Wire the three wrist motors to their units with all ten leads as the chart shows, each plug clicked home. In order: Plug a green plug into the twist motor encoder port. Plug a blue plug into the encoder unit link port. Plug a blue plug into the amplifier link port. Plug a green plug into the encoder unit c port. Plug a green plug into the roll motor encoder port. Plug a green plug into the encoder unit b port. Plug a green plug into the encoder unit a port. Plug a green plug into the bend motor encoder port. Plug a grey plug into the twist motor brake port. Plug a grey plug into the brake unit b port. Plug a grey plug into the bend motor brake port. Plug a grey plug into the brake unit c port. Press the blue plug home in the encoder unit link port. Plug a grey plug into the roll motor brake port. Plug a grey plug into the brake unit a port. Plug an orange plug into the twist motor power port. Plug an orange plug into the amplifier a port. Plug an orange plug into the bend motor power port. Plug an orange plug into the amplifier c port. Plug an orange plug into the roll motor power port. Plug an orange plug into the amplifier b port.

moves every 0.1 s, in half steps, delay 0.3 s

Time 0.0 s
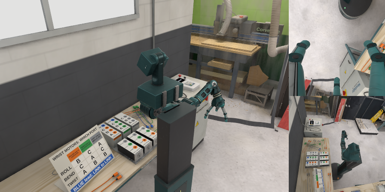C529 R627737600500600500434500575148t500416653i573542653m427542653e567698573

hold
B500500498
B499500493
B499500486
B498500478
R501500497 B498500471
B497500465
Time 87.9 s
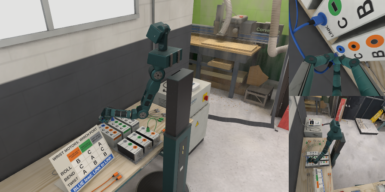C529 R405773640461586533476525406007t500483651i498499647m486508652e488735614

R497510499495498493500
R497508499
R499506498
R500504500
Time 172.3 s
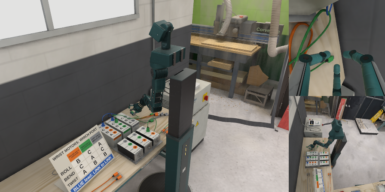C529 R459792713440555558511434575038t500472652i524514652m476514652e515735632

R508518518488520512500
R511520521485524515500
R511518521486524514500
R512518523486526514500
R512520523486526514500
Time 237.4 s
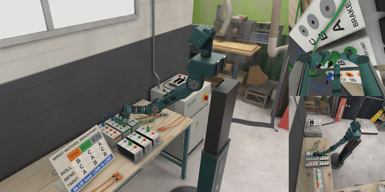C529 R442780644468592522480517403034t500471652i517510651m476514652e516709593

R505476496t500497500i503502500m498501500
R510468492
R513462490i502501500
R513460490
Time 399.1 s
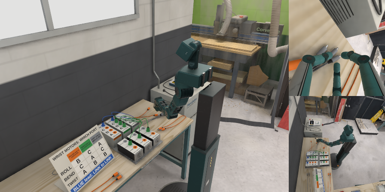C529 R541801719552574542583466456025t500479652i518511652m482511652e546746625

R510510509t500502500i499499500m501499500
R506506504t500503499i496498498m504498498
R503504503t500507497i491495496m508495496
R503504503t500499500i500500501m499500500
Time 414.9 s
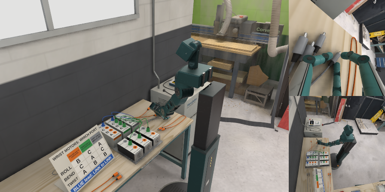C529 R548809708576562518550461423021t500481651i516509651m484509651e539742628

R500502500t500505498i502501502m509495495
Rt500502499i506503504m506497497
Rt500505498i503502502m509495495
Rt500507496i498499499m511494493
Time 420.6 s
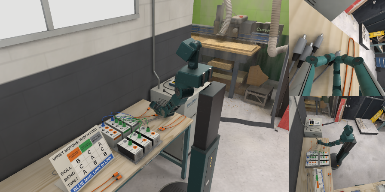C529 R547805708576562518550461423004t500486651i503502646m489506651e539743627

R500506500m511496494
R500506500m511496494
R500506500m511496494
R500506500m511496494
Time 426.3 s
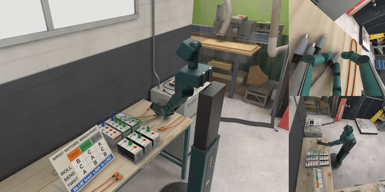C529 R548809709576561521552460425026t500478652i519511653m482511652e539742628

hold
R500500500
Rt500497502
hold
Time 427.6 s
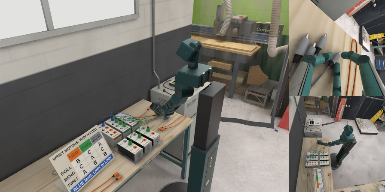C529 R548809709576561521552460425025t500480652i519511653m482511652e539742629

Rt500516492i481489488m520489488
R500502500t500515492i485491490m519489488
Rt500516491i490494493m520488487
Rt500517490i489494493m522487485
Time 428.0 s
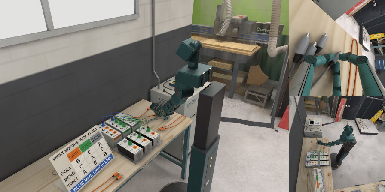C529 R548810709576561521552460425012t500484650i510506648m486508650e539742629

hold
Rt500518490
hold
hold
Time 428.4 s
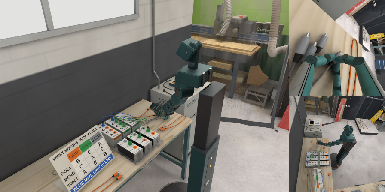C529 R548810709576561521552460425006t500485650i504502645m487507650e539742629

hold
Ri492495495m522486485
hold
Rm521486485
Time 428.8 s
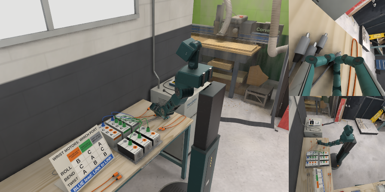C529 R548810709576561521552460425005t500486650i502501644m487507650e539742629

Rm521486485
Ri494496496m520486485
Rt500517491m520486486
R500502500i495497497m520486486
R500496500t500516491m520486486
R500488500i496498498m519486486
R500482500i498499499m518486487
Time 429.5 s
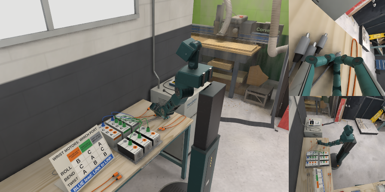C529 R548809709576561521552460425003t500486650i501501644m487507650e539741629

R500482500t499513493i500500501m515487489
R500488500t499510496i504502503m512489492
Rt499509496i504502503m511489492
Rt499509496m511489492
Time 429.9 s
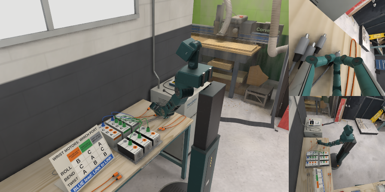C529 R548808709576561521553460425001t500487650i501500644m488507650e539743627

Rt499506498m508492495
Rt500503499i503502502m506494497
Ri503502502m506494497
Ri503502502m505495497
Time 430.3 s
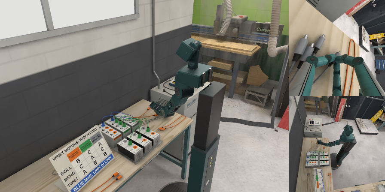C529 R548806709576561521552460425004t500488650i504502646m488507650e540743627

Ri503501501m505495497
Rt500503499m504495498
Rm504496498
Ri501501501m504496498
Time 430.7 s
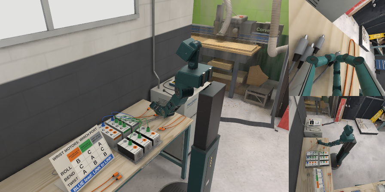C529 R548806709576561521552460425007t500487651i507504649m488507651e540743627

Rt500504498i500500501m505495497
Rm505495497
Rm504495498
Rm504496498
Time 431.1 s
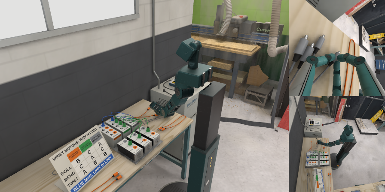C529 R548806709576561521552460425008t500486651i509505649m488507651e540743627

Rt500503499m504496498
Ri501500500m504496498
Rm503496498
Rt500503499m503497498
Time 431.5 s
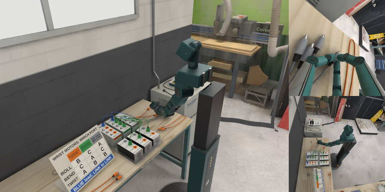C529 R548806709576561521552460425008t500487651i508505650m488507651e540743627

Rm503497498
Ri501501500m503497498
Rt500502499m503497498
Rm503497498
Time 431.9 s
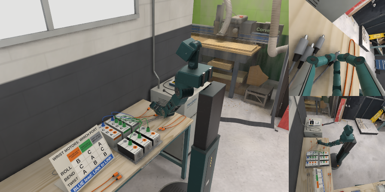C529 R548806709576561521552460425009t500486651i509505650m488507651e540743627

Rm503497498
Rt500503499m503497499
Ri499500500m503497498
Rm503497498
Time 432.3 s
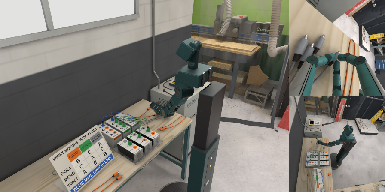C529 R548806709576561521552460425009t500486652i510506650m488507651e540743627

Rm503497498
Rm503497498
hold
Rm503497499
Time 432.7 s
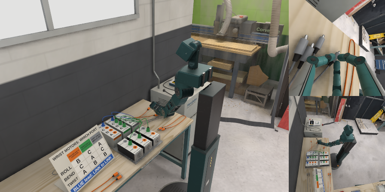C529 R548806709576561521552460425009t500486652i509505650m488507651e540743627

Rm503497499
Rm503497499
Rm503497498
hold
R500502500
R500504500
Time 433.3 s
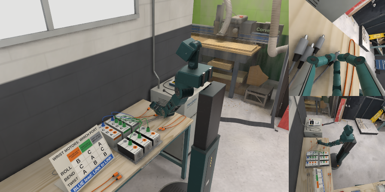C529 R548806709576561521552460425009t500487652i509505650m488507652e540743627

R500506500
R500506500
R498506501
R498504501
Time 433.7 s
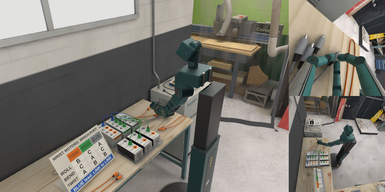C529 R548807709576561521552460425009t500487652i509505650m488507652e540743627

hold
R500502500
hold
hold
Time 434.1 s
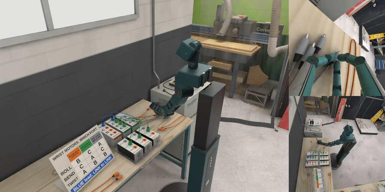C529 R547808709576561521552460425009t500487652i509505650m488507652e539742628

Rt500502499m502498499
Rt500501500m501499500
Rt500499500i501500500m499500500
Rt500498500i502501500m499501500
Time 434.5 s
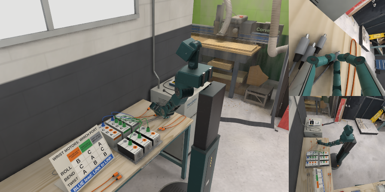C529 R547808709576561521552460425009t500486652i509505650m488507652e539742628

Rm498501499
Rt500497500i503502500m498501500
Rt500495500i505503501m496502500
Ri506503502m496502501
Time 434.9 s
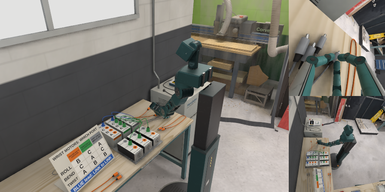C529 R547808709576561521552460425012t500485652i510506650m487508652e539742628

Rt500496500i505503502
Ri504502502
Rm499501500
hold
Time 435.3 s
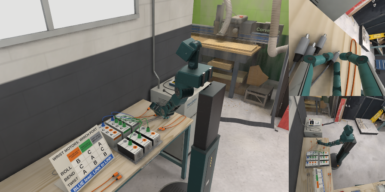C529 R547808709576561521552460425021t500480652i515509651m483510652e539742628

Ri501501500
hold
hold
hold
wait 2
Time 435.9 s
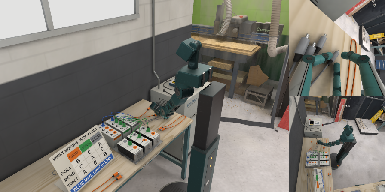C529 R547808709576561521552460425026t500478652i519511652m482511652e539742628

R501500502
R502500504
R502500506
hold
R501500502
R501502502
hold
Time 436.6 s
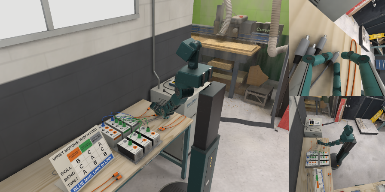C529 R548808710576561521552460425026t500478652i519511652m482511652e539742629

R500502500
R500502500
R500504500
hold
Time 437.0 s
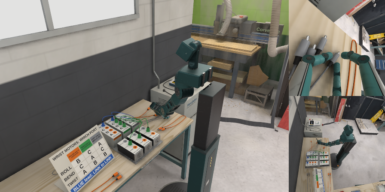C529 R548808710576561521552460425026t500478652i519511652m482511652e539741629

R498502501
Rt500500501
Rt500499501
R499502498
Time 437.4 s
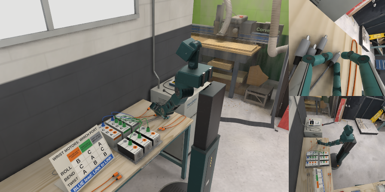C529 R548809710576561521552460425026t500479652i519511652m482511652e539741630

R499504498
Rt500498501
R500500500
hold
Rt500497501
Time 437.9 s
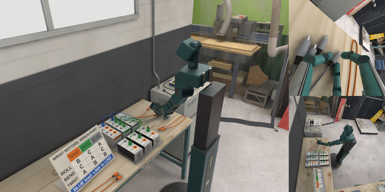C529 R548809710576561521552460425026t500479652i519511652m482511652e538741630

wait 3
Rt500499500i499500500
R500502500t500504499i495497498m505497498
R499502498t500507497i491495496m509495496
R499502498t500512495i486492493m514492493
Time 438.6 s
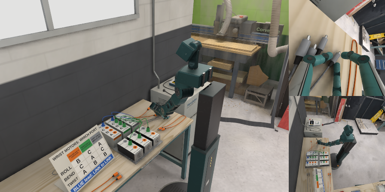C529 R548809710576561521552460425026t500479652i519511652m482511652e538741630

Rt500512494i486492492m514492492
R500500500t500504499i498499500m504497499
Ri504502503
Rt500503499
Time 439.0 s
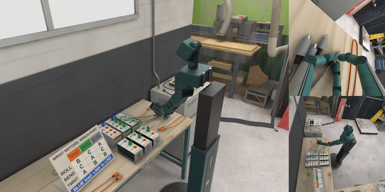C529 R547809710576561521552460425010t500484650i508505647m487507650e539741630

Rt500504499
Rt500503500i502501502m503498499
Rt500502500i503502502m502499499
Rt500501499
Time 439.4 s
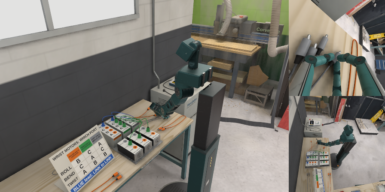C529 R547809710576561521552460425011t500484651i509505649m487508651e538741630

Rt500501499i503502501m501499500
Rt500502499i501500500m502499499
R500502500t500506498i496498498m506496497
Rt500507497i493496496m509495495
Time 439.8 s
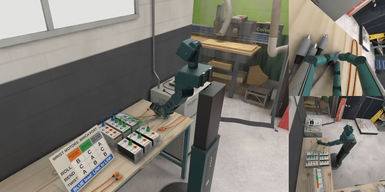C529 R547809710576561521552460425014t500483652i512507651m486508651e538741630

R498502501t500507497
Rt500507497m509495496
hold
Rt500508496i498499499m510494495
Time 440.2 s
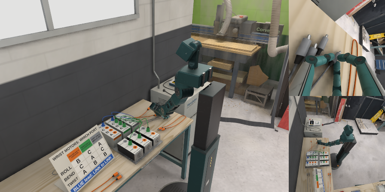C529 R547810710576561521552460425010t500484651i508505648m487508651e538741630

hold
hold
Rt500508497
hold
hold
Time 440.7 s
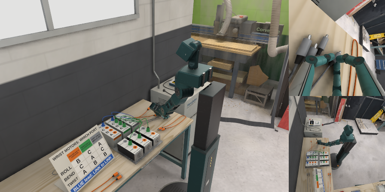C529 R547810710576561521552460425007t500485651i505503647m487508651e538740630

hold
hold
R500494500
R499486498t500507497i501500501m509495496
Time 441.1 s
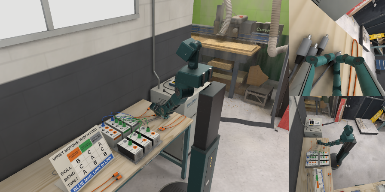C529 R547810710576561521552460425007t500485652i504503646m487508651e538740630

R500480500
R502480499
hold
R502496499t500506497i501501501m508496496
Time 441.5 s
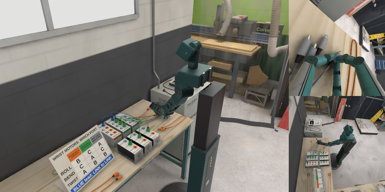C529 R547808710576561521552460425007t500485652i505503647m487508651e539741629

hold
hold
Rt500505497i501501500m507496496
hold
hold
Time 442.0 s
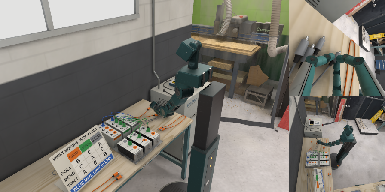C529 R547806710576561521552460425008t500484652i506503648m487508651e539742628

Rt500508497i498499499m509495495
Rm510495495
Rt500509497i497498499m510495495
hold
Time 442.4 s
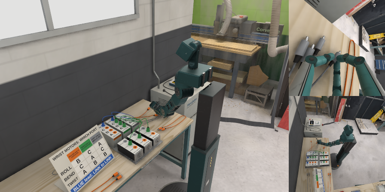C529 R547806710576561521552460425009t500484651i507504648m487507651e539742628

hold
Rt500507496i501501500m509495495
Rt500506497i503502501m508496496
Rt500505498i504502502m507497497
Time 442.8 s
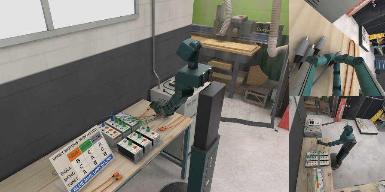C529 R547806710576561521552460425007t500485652i504502647m487508651e539742628

hold
Rt500506497i500500501m508496496
Rm508496496
hold
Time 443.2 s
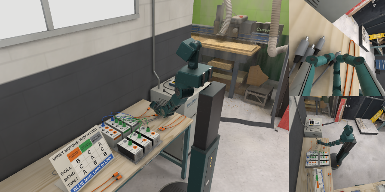C529 R547806710576561521552460425009t500484652i507504648m487508651e539742628

Rt500505498i501500500m507497497
hold
hold
hold
hold
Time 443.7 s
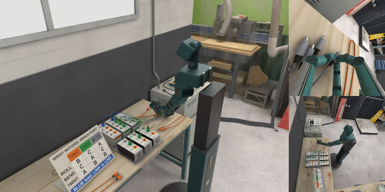C529 R547806710576561521552460425009t500484652i506504649m487508651e539742628

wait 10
R500492500
R500484500
R500486500
R499492498
R496490491498502505500
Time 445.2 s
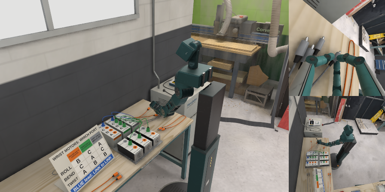C529 R547805710576561521553460425010t500484652i507504649m487508652e539742628

R490484480493504509500
R481476469487506516500
R472470460483506522500
R472468458482504525500
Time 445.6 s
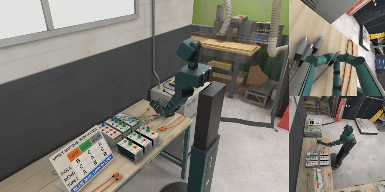C529 R547802709575563519553461425010t500484652i507504649m487508652e540744626

R472468458481502527500
R474466459481500527500
R476466458481498527500m508497496
R477466455481496527500
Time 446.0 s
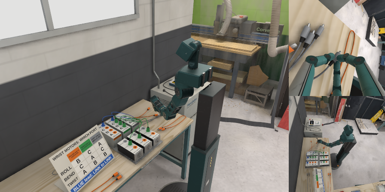C529 R541796700564576509557461428010t500484652i507504649m487508652e542746622

R478466453482496529500
R476466454484494528500
R475466456486494528500
R476466458486492528500
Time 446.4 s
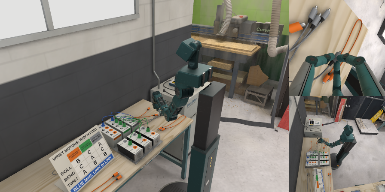C529 R535790691547588500567464435010t500484652i507504649m487508651e544748620

R477466460484490528500
R473466461486490528500
R469468463486490530500
R466468466488488529500
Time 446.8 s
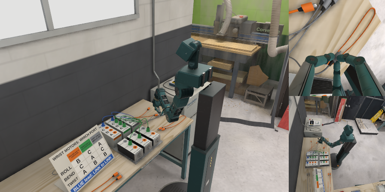C529 R530782681528596493577473442010t500484652i507504649m487508651e547750618

R463468468488488529500
R461466469488486529500
R459464469490486528500
R457462470490486528500
